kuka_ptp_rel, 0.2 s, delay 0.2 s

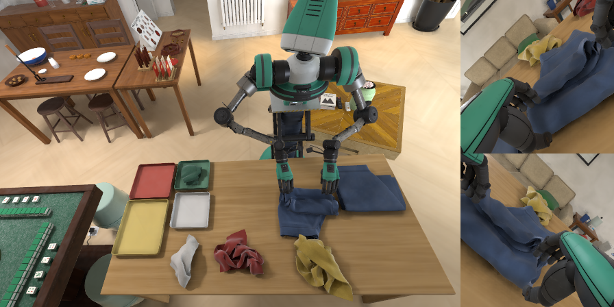R joints 52 49 -76 113 12 -60 71, 507 -109 66, 21 3 -98, 97 13 21, 52, tips 15 13 124, 21 80 126, 4 80 125, -12 81 121, -27 83 109. L joints 30 31 -50 108 4 -65 50, 518 71 61, 21 -3 -98, -97 14 -21, 52, tips 15 -13 124, 21 -80 126, 4 -80 125, -13 -80 121, -27 -83 109. Torso joints 286. Base. Camera 1082 -307 1108, -61 -8 -79, 0 100 -9

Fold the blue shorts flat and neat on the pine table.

R: PTP_REL {A1 -1.03, A2 -0.73, A3 -0.25, A4 -2.08, A5 -1.38, A6 1.63, A7 0.45}
R: GRIP(51.8)
L: PTP_REL {A1 -0.41, A2 -0.32, A3 -0.18, A4 -1.81, A5 -0.63, A6 1.80, A7 0.16}
L: GRIP(51.8)
